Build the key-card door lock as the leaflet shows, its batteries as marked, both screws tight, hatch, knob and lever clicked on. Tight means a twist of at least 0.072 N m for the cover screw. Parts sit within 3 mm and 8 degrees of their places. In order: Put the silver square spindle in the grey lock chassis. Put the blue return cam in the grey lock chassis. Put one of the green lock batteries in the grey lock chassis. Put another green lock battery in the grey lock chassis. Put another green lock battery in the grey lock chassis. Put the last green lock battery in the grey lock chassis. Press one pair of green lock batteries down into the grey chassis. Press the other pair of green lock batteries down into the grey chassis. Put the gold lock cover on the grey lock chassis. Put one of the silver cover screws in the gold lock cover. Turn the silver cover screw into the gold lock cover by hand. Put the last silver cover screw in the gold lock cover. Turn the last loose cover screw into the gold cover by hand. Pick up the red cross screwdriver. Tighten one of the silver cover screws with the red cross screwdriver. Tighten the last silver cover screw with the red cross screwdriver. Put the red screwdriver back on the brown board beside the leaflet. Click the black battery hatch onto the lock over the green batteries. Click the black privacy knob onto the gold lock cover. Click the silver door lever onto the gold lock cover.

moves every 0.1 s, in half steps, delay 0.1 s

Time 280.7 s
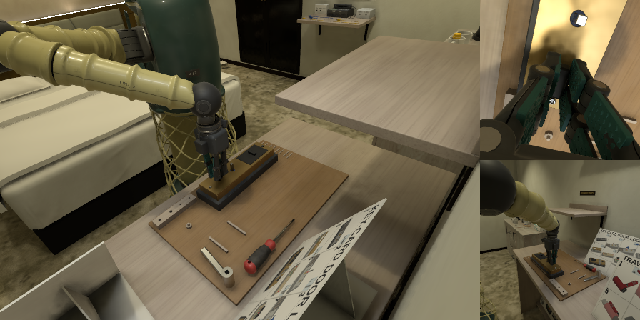C537 R472631408500600500574500433011e359531411

R497500503
R496500501
R494500498
R497500497
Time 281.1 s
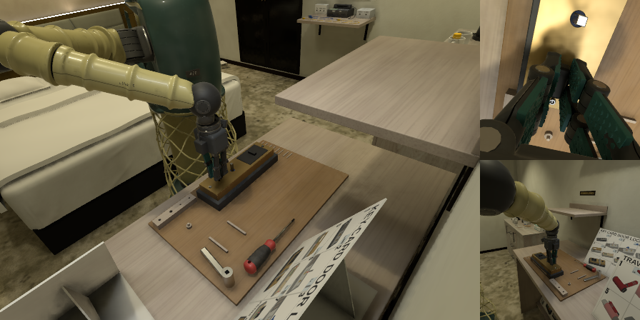C537 R472631408501600500575499433011e358531411

R501500496
R505500498
R506500500
R505500504
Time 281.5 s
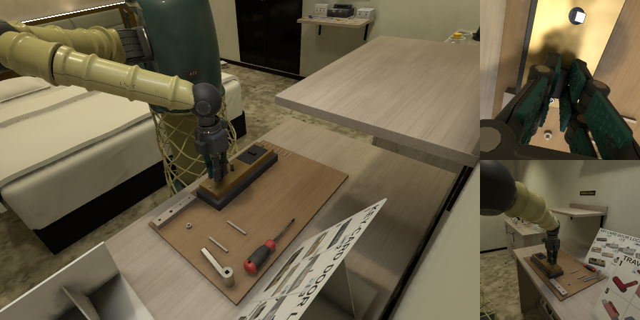C537 R472631407500600500574500433011e360531411

R502500505
R500500506
R498500506500500500500
R499508504
